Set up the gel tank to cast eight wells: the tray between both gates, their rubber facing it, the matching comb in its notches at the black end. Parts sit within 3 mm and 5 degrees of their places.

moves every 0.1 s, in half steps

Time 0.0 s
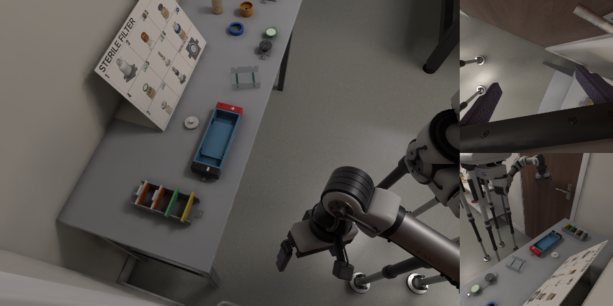C563 R532679279486595473406479474110e617641250

hold
Re494510496
Re485526488
hold
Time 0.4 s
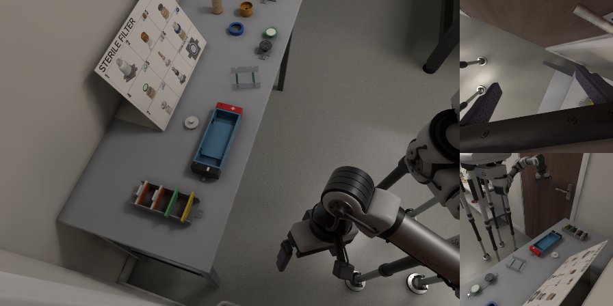C563 R532679279486595473406479474110e615643249

hold
hold
hold
B503497495
B509489486
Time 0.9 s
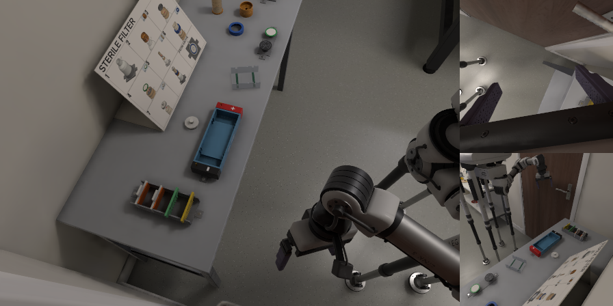C563 R531679280486595474405479475110e614644249

B517479473
B524470462
B530464453
B533460448
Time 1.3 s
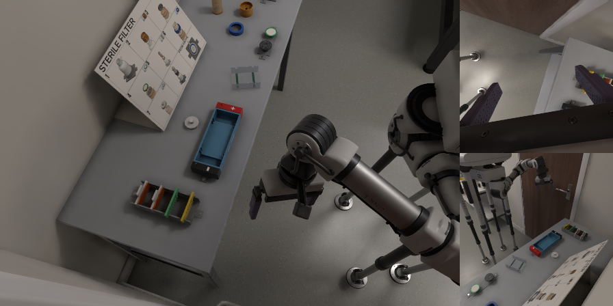C563 R518679309483595475403479486110e599644266

B533459447
B531461449
B528466455
B522473464
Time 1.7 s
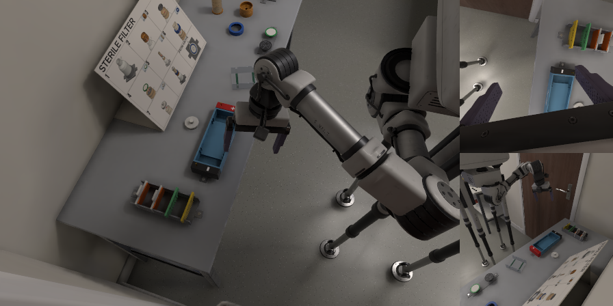C563 R505679346480595477402479499110e580644293

B515481475
B508490487
hold
hold
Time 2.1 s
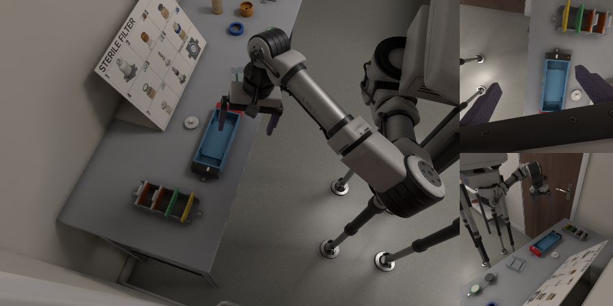C563 R503679356479595478402479502110e574644303

hold
hold
hold
hold
hold
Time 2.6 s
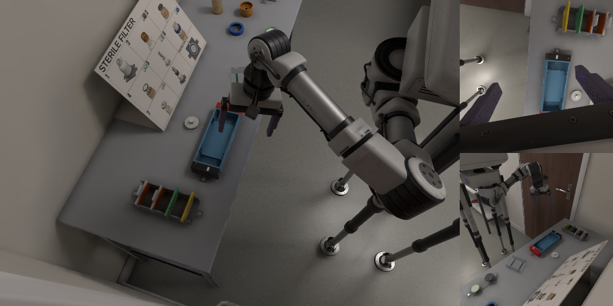C563 R503679355479595478402479502110e574644303

R501502510497504499493
R502506523497510499500
R501514544495520498500
R501520561492528496500
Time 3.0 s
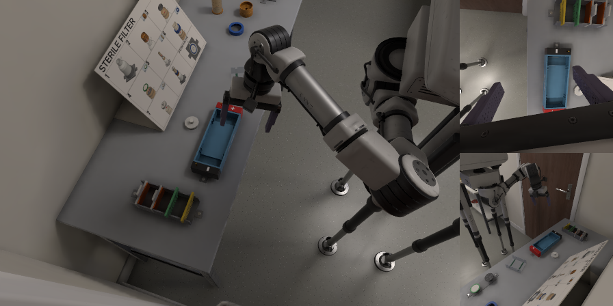C563 R504680361478595478403480512103e572644304

R503524575489534498500
R504528582489536498500
R504530582489538500500
R502532582489538500500
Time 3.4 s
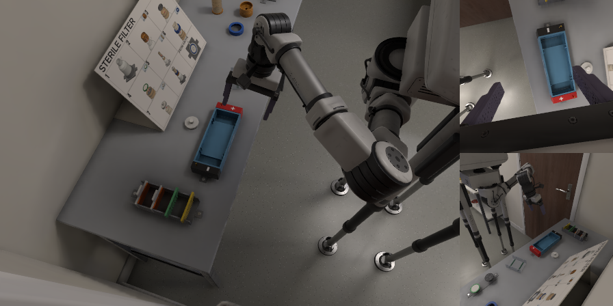C563 R504686377474593476409484537103e560641310

R502532582489538500500
R502534582487538500500
R501534580488538502500e433496550
R501536580490538501500
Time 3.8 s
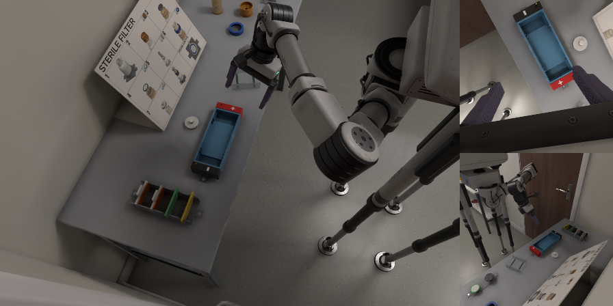C563 R504693393467591476422488561103e547638319

R501538580490538501500e428510555
R503538580489538504500e419528559
R504540582489538506500e422530562
R501540580489538506500e434518566
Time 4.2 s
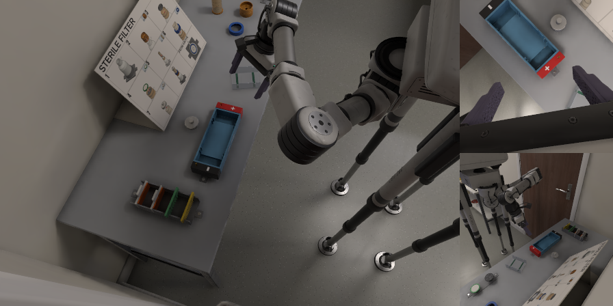C563 R505701409458588478441492580103e532642330

R501542580489538506500
R503542580491538505500
R503544580492538507500
R502544578493538509500
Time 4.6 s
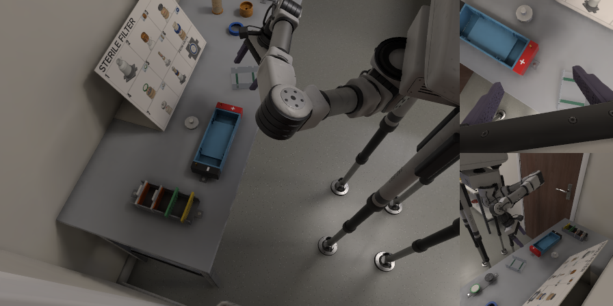C563 R505709425450585484464496593103e522643345

R502546578493538509500
R501548574493536509500
R501546568494534508500
R501542557496530508500
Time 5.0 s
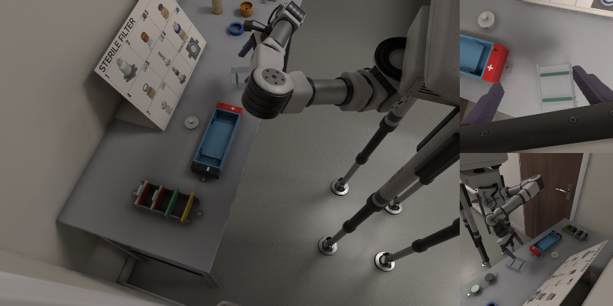C563 R505719440442581493488499599103e515646359

R501532540498522505500
R502522525498514505500
R502510512499508503500
R501504504
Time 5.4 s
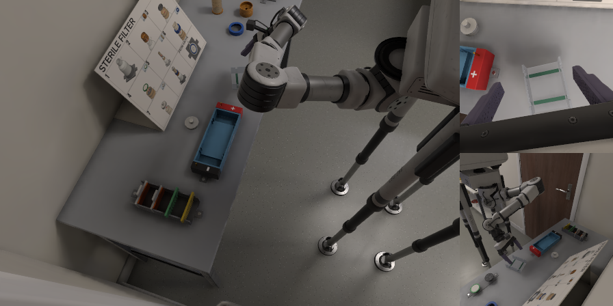C563 R505723444439579498497501600103e512648365

hold
hold
hold
R500516506
R500534511500498500500
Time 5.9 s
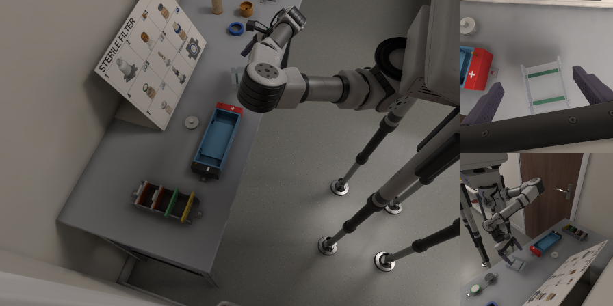C563 R505724445439580498497500600103e512649365

R500552513
R499558509
R502552506
R501540502
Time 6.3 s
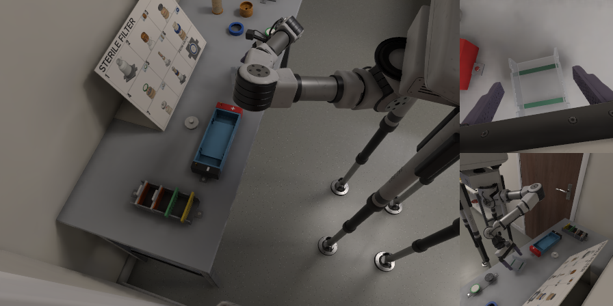C563 R505735447439580497496500600103e509655371

R500522500
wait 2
R500498500500500500460
R500500500500500500460
R500500500500500500460
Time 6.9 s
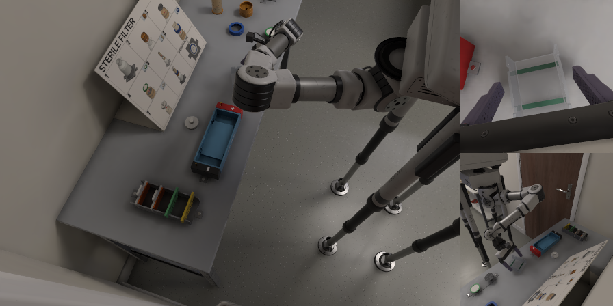C563 R505737446439579497496500600103e509657371

hold
R500500500500500500460
R500500500500500500460
R500500500500500500490
R500500500500500500490
R500500500500500500490
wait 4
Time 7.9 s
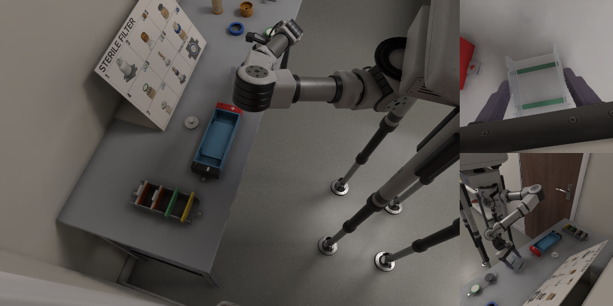C563 R505737446439580497496500600077e509657371

R500490500
R499478498500498500500
R495462487500488500500
R491452474500478500500
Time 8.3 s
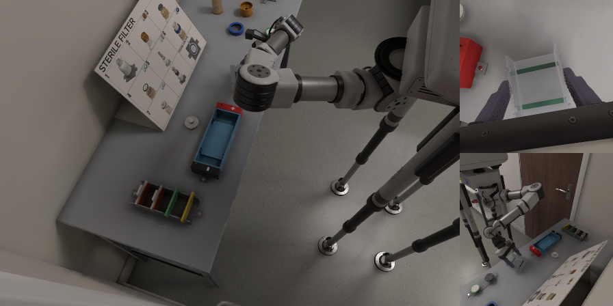C563 R505732445440580494491500600077e509655370

R482450455500468500500
R476452439500462500500
R470460428500460500500
R471466423500460500500
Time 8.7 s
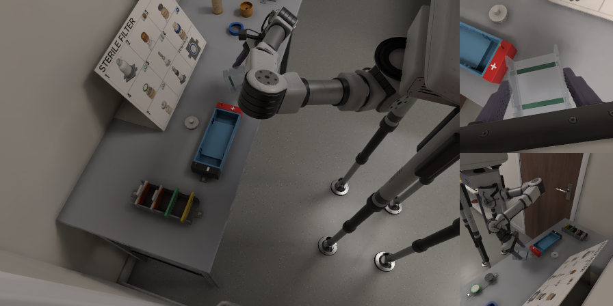C563 R500723433443580480466500594077e512650362

R470474422498460501500
R469478420498460501500
R469482420500462500500
R469484420500462500500
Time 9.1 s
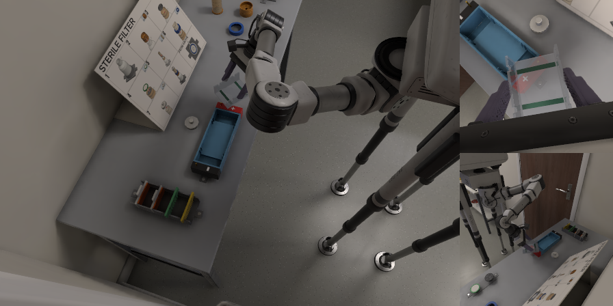C563 R494719417451580465442500582077e517648352

R471488419498462501500
R469494420498460501500
R471498419500460500500
R471502419500460500500
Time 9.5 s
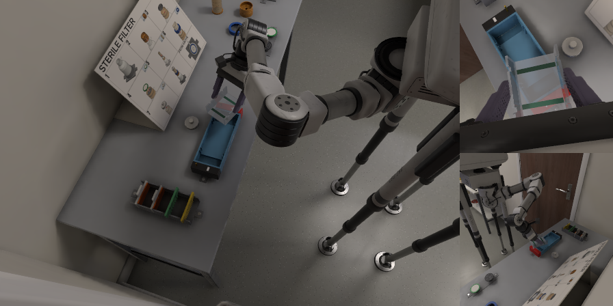C563 R488717400462580453422500563077e521647343

R472510421500462500500
R473518425498462501500
R476524434498466501500
R483528447498470501500
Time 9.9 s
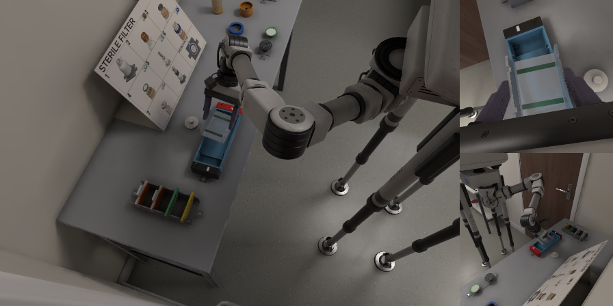C563 R483721386475580445409500541077e524649337

R490526465500478500500
R495522480500486500500
R497512492
R499504498500498500500
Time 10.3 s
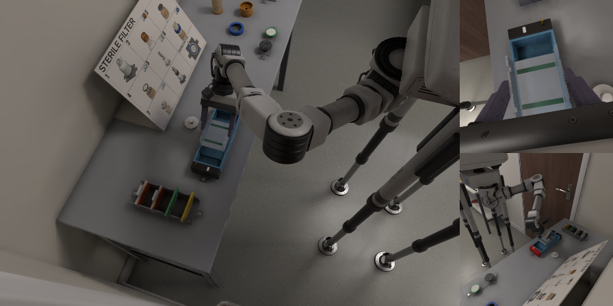C563 R482725382480580443406500533077e524652336

hold
hold
R498506501
R499514503
R501520502
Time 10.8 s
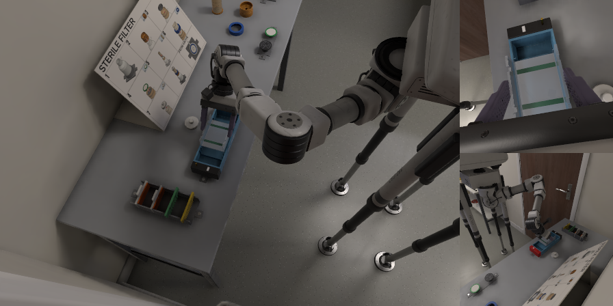C563 R481726382480580443406500533077e523653336

R501522502
R500524500
R500526500
R500522500
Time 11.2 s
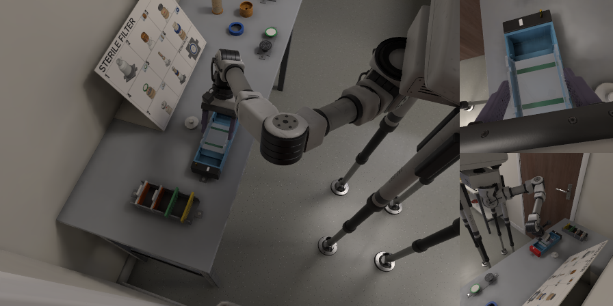C563 R481731382480580443405500533077e522655336

R500516500500500500514
hold
hold
hold
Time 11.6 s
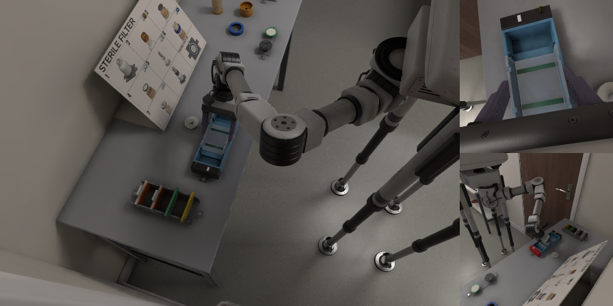C563 R482733382480580443405500533085e522657336

hold
hold
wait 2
R500482500
R497466497
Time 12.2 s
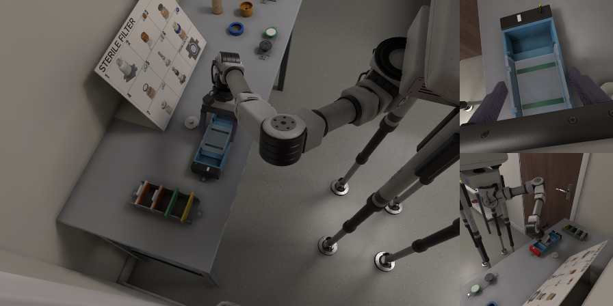C563 R481732382480580443405500533091e522656336

R479456478
R458462453500500500460
R437470431498498501460
R427478420498500501460
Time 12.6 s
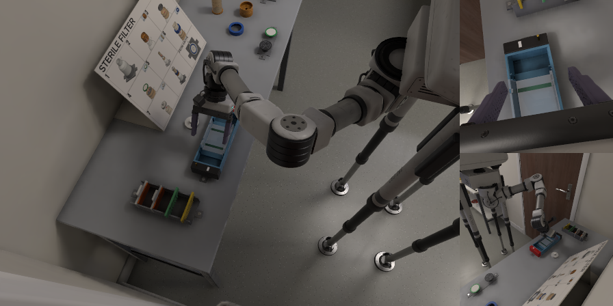C563 R474724375480579443405500532091e526652333

R422486413498500501500
R422490411
R422494411496500501460
R422496411496500501469
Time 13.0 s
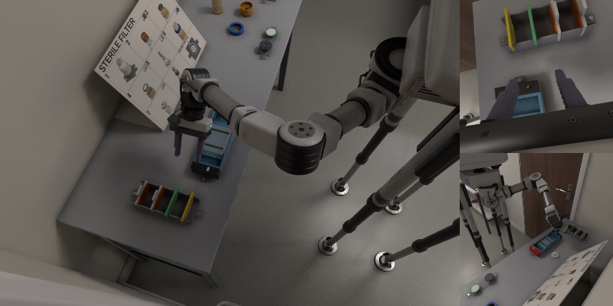C563 R459722357480579441405500532048e529651329

R422500413
R422504413499502503500
R427508422497502503500
R437510431
